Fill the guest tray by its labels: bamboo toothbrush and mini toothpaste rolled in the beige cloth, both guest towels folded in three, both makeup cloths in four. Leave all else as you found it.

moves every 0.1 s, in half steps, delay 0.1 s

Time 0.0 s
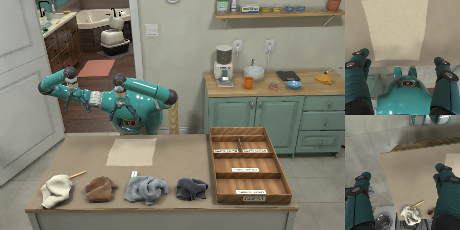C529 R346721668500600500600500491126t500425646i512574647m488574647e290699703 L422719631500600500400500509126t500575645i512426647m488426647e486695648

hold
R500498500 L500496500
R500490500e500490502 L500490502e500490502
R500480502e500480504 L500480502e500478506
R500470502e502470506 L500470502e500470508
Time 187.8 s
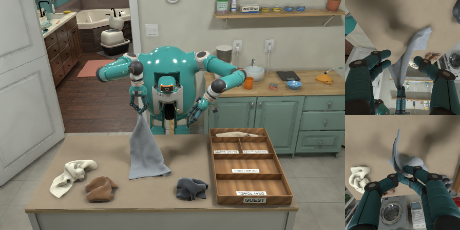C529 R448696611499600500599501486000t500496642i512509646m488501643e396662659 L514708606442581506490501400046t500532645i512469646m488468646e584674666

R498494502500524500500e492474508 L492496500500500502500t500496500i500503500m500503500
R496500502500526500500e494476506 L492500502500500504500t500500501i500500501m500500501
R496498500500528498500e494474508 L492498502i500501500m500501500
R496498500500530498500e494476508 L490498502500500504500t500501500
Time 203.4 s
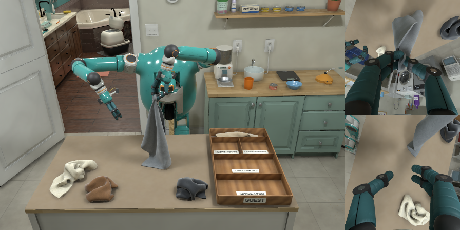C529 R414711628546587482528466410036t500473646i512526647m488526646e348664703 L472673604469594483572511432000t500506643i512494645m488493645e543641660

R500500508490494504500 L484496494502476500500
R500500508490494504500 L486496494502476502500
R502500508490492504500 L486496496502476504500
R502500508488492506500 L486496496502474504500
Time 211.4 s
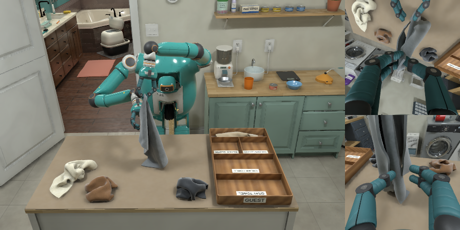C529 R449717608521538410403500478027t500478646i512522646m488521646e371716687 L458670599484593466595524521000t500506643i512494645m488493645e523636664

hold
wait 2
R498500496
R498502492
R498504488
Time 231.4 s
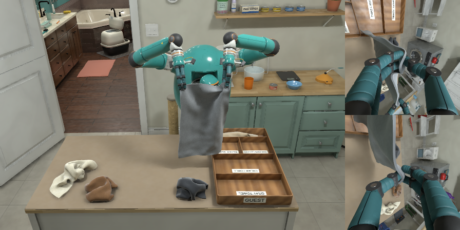C529 R504657597511579439498439421000t500493646i512506647m488503646e442646669 L557657596488578439501438421000t500506643i512494645m488494645e626634668

B500504500
B500503500
hold
hold
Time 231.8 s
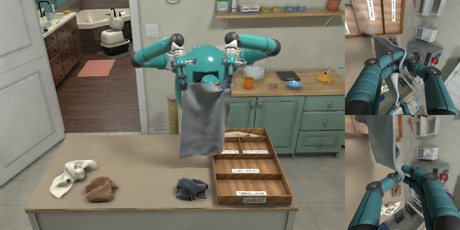C529 R505657597511579439498439421000t500493646i512506647m488503646e443646669 L559657596488578439501438421000t500506643i512494645m488494645e627634668

hold
hold
hold
hold
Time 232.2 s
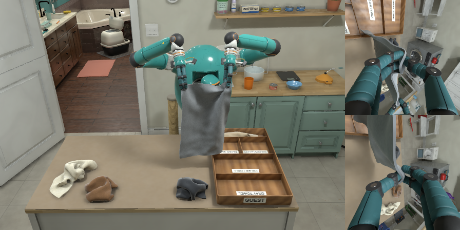C529 R505657597511579439498439421000t500493646i512506647m488503646e443646669 L558657596488578439500438421000t500506643i512494645m488494645e627634668

hold
hold
hold
hold
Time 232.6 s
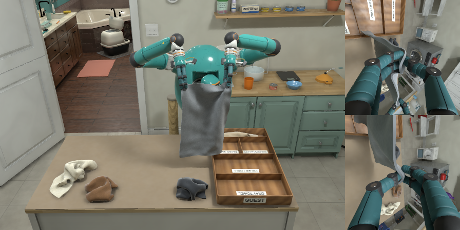C529 R505657597511579439498439421000t500493646i512506647m488503646e443646669 L558657596488578439500438421000t500506643i512494645m488494645e627634668

hold
hold
hold
hold
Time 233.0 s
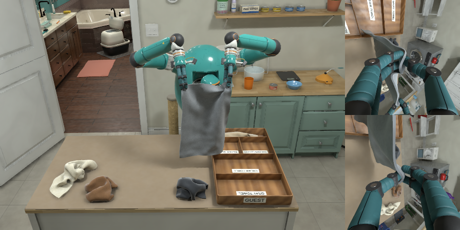C529 R505657597511579439498439421000t500493646i512506647m488503646e443646669 L558657596488578439500438421000t500506643i512494645m488494645e627634668

hold
hold
hold
hold
hold
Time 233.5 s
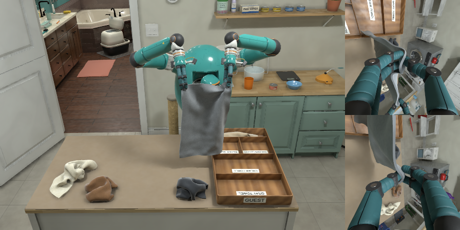C529 R505657597511579439498439421000t500493646i512506647m488503646e443646669 L558657596488578439500438421000t500506643i512494645m488494645e627634668

hold
hold
hold
E498506
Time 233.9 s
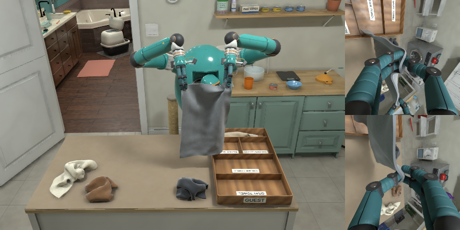C529 R505657597511579439498439421000t500493646i512506647m488503646e443646669 L558657596488578439500438421000t500506643i512494645m488494645e627634668

E490529
E478560
E468588
E463601
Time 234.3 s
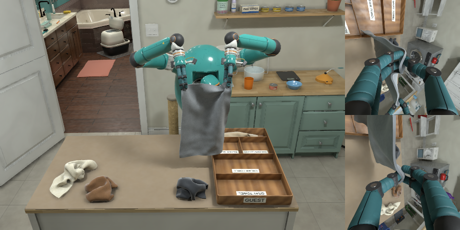C529 R505657597511579439498439421000t500493646i512506647m488503646e443646669 L558657596488578439500438421000t500506643i512494645m488494645e627634668

E466593
E476565
hold
hold
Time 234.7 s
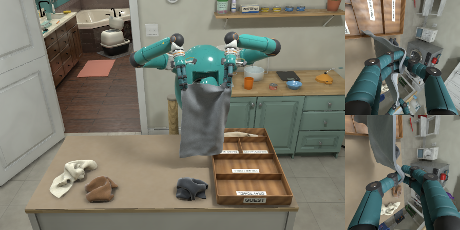C529 R505657597511579439498439421000t500493646i512506647m488503646e443646669 L558657596488578439500438421000t500506643i512494645m488494645e627634668

hold
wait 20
E498496
E487478
E468448
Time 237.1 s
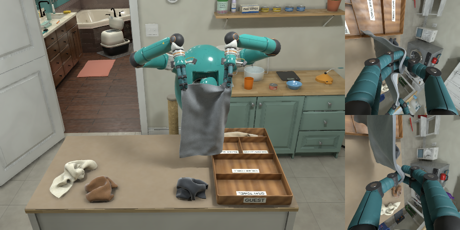C529 R505657597511579439498439421000t500493646i512506647m488503646e443646669 L558657596488578439500438421000t500506643i512494645m488494645e627634668

E446414
E428386
E417370
E416367
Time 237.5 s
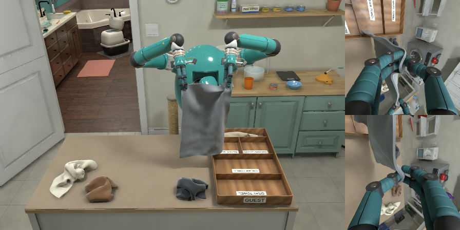C529 R505657597511579439498439421000t500493646i512506647m488503646e443646669 L558657596488578439500438421000t500506643i512494645m488494645e627634668

E424380
E441406
E463442
hold
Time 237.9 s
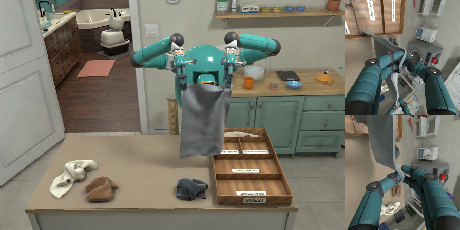C529 R505657597511579439498439421000t500493646i512506647m488503646e443646669 L558657596488578439500438421000t500506643i512494645m488494645e627634668

hold
hold
hold
hold
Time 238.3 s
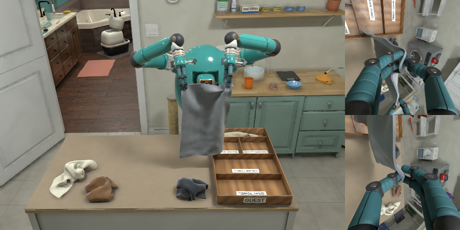C529 R505657597511579439498439421000t500493646i512506647m488503646e443646669 L558657596488578439500438421000t500506643i512494645m488494645e627634668

hold
B500500501
B500500510
B500500525
B500500537
B500500537
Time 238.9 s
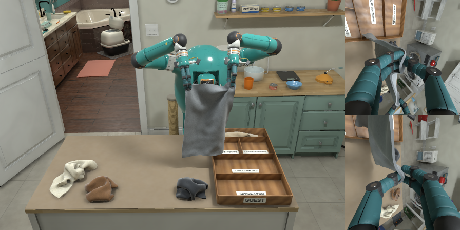C529 R514657595515579440503439421000t500493646i512506647m488503646e448646663 L568657598492578438506438422000t500506643i512494645m488494645e632634673

B500500525
hold
hold
hold
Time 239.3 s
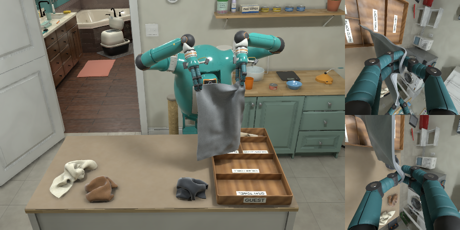C529 R521657594518579441507439421000t500493646i512506647m488503646e452646659 L574656599494578438509438422000t500506643i512494645m488494645e635634678

hold
hold
hold
hold
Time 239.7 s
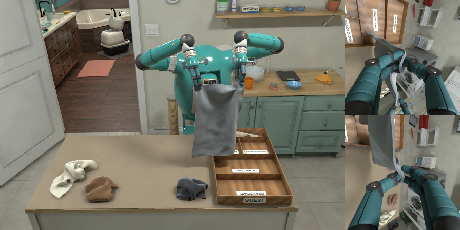C529 R521657594518579441507439421000t500493646i512506647m488503646e452646659 L574657599494578438509438422000t500506643i512494645m488494645e635634677

hold
R500498500 L500498500
R500496502 L500496502
R500494502e501506492 L500494502e503506492
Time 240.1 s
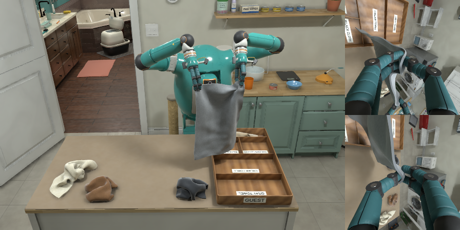C529 R521656594518579441507439421000t500493646i512506647m488503646e452646659 L574656599494578438509438422000t500506643i512494645m488494645e635634678

R500496502e500514484 L500496502e505514487
Re502522478 Le506522481
Re504518478 Le502520482
Re508522479 Le500524482
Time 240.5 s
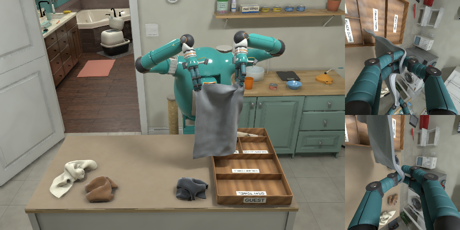C529 R521657594518579441507439421000t500493646i512506647m488503646e452649656 L574656599494578438509439422000t500506643i512494645m488494645e636637675

Re510526479 Le498528482
Re512520483 L500490502e495522487
R500502500e514528481 Le492532483
R500500498e518528484 L500498500e488532485
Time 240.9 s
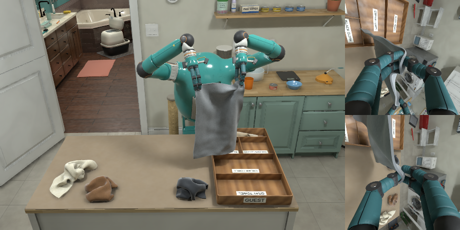C529 R521657594518579441507439421000t500493646i512506647m488503646e454654651 L575657599494578438509439422000t500506643i512494645m488494645e635643671

Re515524488 L498496500e487526489
R500498502e513518491 L498500500e491520491
R500500500e509512495 Le492514495
Re504510496 L500504498
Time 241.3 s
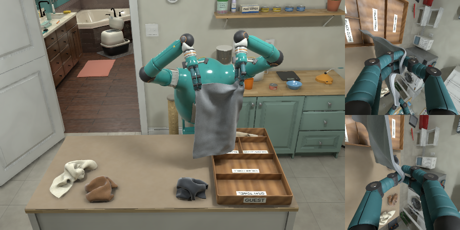C529 R521656594518578441507439421000t500493646i512506647m488503646e458660648 L574656599494578438509438422000t500506643i512494645m488494645e633649668

L500504498
L500500500
hold
hold
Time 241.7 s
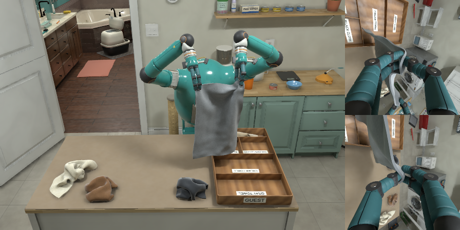C529 R521656594518578441507439421000t500493646i512506647m488503646e458661648 L574656599494578438509438422000t500506643i512494645m488494645e632650668

hold
R500502500
hold
hold
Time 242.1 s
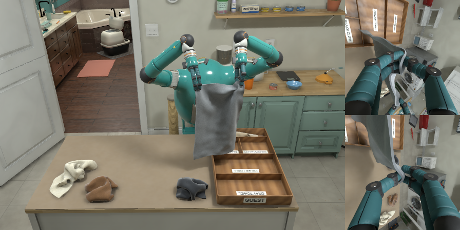C529 R521657594518578441507439421000t500493646i512506647m488503646e458661648 L574656599494578438509438422000t500506643i512494645m488494645e632650668

hold
hold
hold
hold
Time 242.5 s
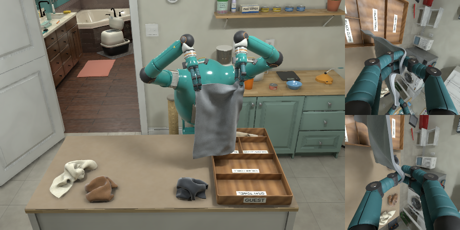C529 R521657594518578441507439421000t500493646i512506647m488503646e458661648 L574656599494578438509438422000t500506643i512494645m488494645e632650668

hold
hold
hold
hold
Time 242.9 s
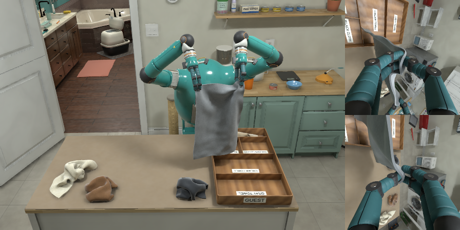C529 R521657594518578441507439421000t500493646i512506647m488503646e458661648 L574657599494578438509438422000t500506643i512494645m488494645e632650668

R507500493498500500500 L507500491498500500500
R514500483494502499500 L514500481494502499500
R520500478492502499500 L521502474492502499500
R523500474490502501500 L523502470490502499500
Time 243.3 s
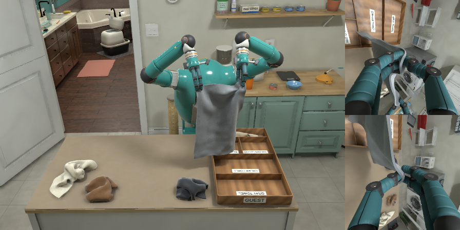C529 R523657591518577438506437423000t500493646i512506647m488503646e459661647 L576656596494576436508436423000t500506643i512494645m488494645e633651668

R525500471488502501500 L526500467488502501500
R528500469486502499500 L528500463488504501500
R530500465486502499500 L530502461486504499500
R532500463486504499500 L533500459486502499500
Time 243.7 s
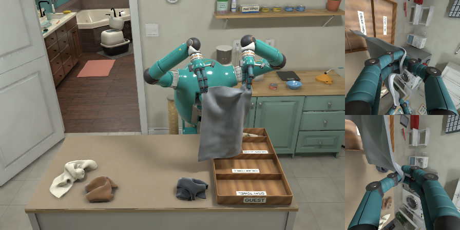C529 R529656583517570430504429430000t500493646i512506647m488503646e465662645 L583656587493569428506429430000t500506643i512494645m488494645e638655668

R534500461486504499500 L533502455486502500500
R533500459484502500500 L533500451484504500500
R533502457482502500500 L533500451484504498500
R535502457482504498500 L533500451484504498500
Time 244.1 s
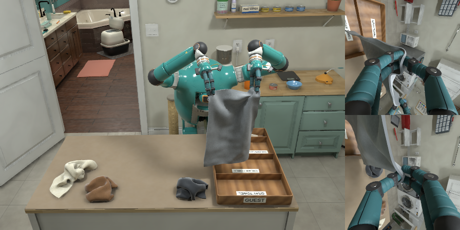C529 R537656574515561423503421438000t500493646i512506647m488503646e471663643 L590656577491561421504421438000t500506643i512494645m488494645e642659667

R533500457484504498500 L533502451484504500500
R533500459484502500500 L535502452482504500500
R531502459484502500500 L533502451482504498500i500515493
R529502459484504498500 L529502451484502498500
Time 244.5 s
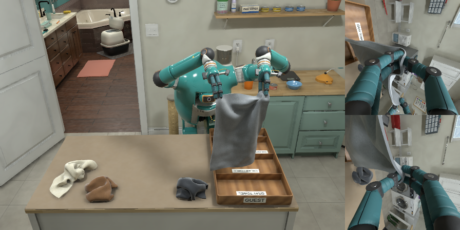C529 R544656565513552416501415448000t500493646i512506647m488503646e478665641 L598657566489551415502414448000t500506643i512494645m488494645e644664667

R527502457484504498500e526504497 L527500451484502500500
R527502455482502500500 L527502451484502500500
R529502451480502500500 L530504447482504500500m500514493
R530506449480502500500 L528506445480504500500
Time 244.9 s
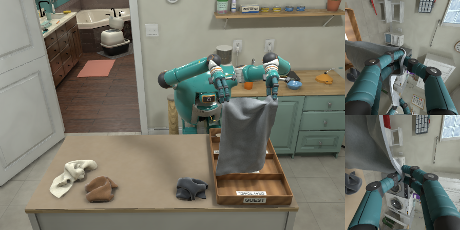C529 R550656554511540409499409459000t500493646i512506647m488503646e485666640 L604657554487541409500409459000t500506643i512494645m488494645e644668665

R530508447480502500500 L528508443480502502500
R528506449480502500500 L526506442480502502500
R523508452482502500500 L524508446482502500500
R519508456484502500500 L519508452484502500500
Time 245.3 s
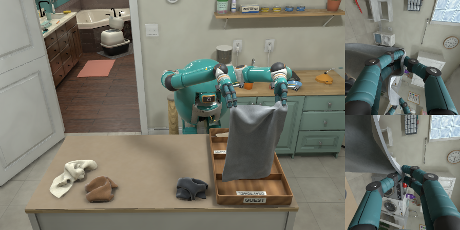C529 R556657544510529405499404471000t500493646i512506647m488503646e492669639 L609658543486529405500404471000t500506643i512494645m488494645e643672662

R512510461488502501500 L514508459488500501500
R507510469492502499500 L508508467490500499500
R503512474494500499500 L503512474494500499500
R500514478496500500500 L500516478496500500500
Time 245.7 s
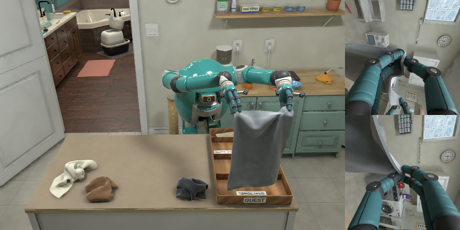C529 R558660536509521403498402479000t500493646i512506647m488503646e499672639 L612660534485521403500402479000t500506643i512494645m488494645e639676658

R498518478496500500500 L498520478
R500524480 L498524480498500502500
R500526482498500500500 L498524482498500502500
R500524484 L500524484
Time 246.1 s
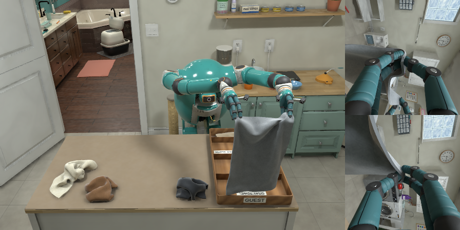C529 R558664531509519402498402481000t500493646i512506647m488503646e502675638 L611664530484519403500402481000t500506643i512494645m488494645e635679656

R500524486498500500500 L500526486498500500500
R499522488 L499524488
R499518490 L501518490
R499512492498500502500 L501510494498500500500
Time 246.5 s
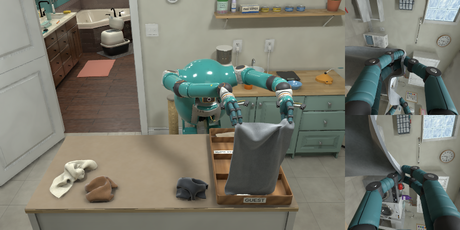C529 R558669528509518402498402482000t500493646i512506647m488503646e503678638 L611669527485518403500402482000t500506643i512494645m488494645e633681654

L498506498
R500502500500500500500
L500500500
hold
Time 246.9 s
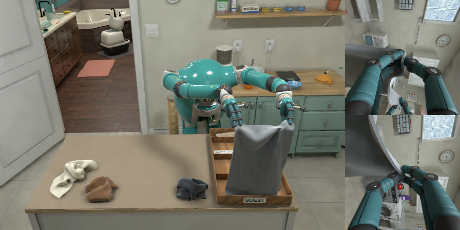C529 R558670527509518402499402482000t500493646i512506647m488503646e504679638 L611670526485517403500402483000t500506643i512494645m488494645e632682654

hold
hold
hold
hold
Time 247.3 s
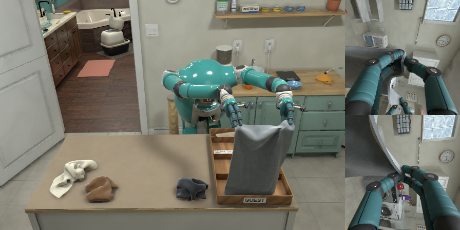C529 R558670527509518402499402482000t500493646i512506647m488503646e504679638 L612670526485517403500402483000t500506643i512494645m488494645e632682654

hold
hold
hold
hold
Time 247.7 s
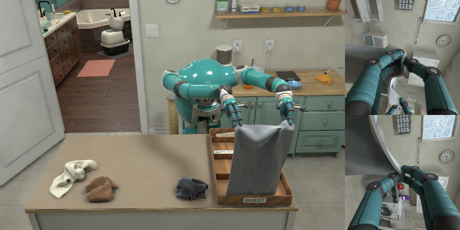C529 R558670527509518402499402482000t500493646i512506647m488503646e504679638 L611670526485517403500402483000t500506643i512494645m488494645e632682654

hold
hold
hold
hold
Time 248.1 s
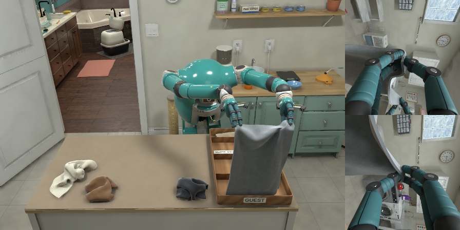C529 R558670527509518402499402482000t500493646i512506647m488503646e504679638 L611670526485517403500402483000t500506643i512494645m488494645e632682654

hold
hold
hold
hold
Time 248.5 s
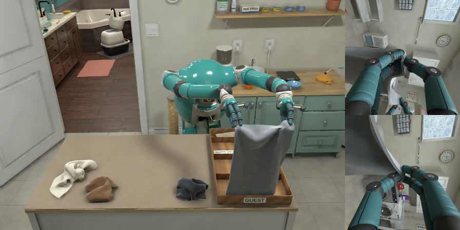C529 R558670527509518402499402482000t500493646i512506647m488503646e504679638 L612670526485517403500402483000t500506643i512494645m488494645e632682654

hold
hold
hold
hold
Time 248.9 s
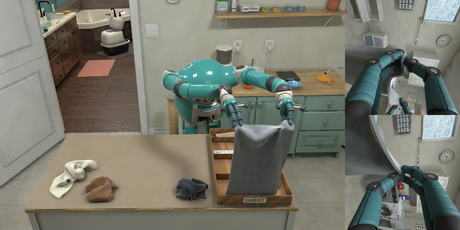C529 R558670527509518402499402482000t500493646i512506647m488503646e504679638 L612670526485517403500402483000t500506643i512494645m488494645e632682654

hold
hold
hold
hold
hold
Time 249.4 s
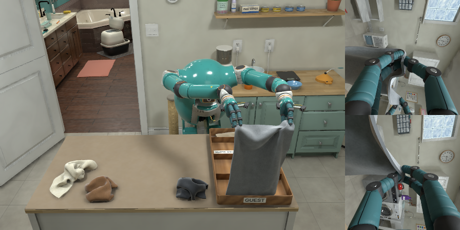C529 R558670527509518402499402482000t500493646i512506647m488503646e504679638 L612670526485517403500402483000t500506643i512494645m488494645e632682654

hold
hold
hold
hold
hold
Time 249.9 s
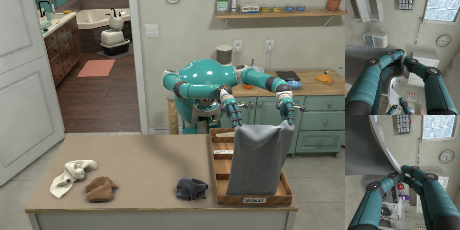C529 R558670527509518402499402482000t500493646i512506647m488503646e504679638 L612670526485517403500402483000t500506643i512494645m488494645e632682654

hold
R502504500 L502504500
R502508498 L502508498
R504512498e502498500 L504512498
R504512500 L504512498
R502512500 L506512499
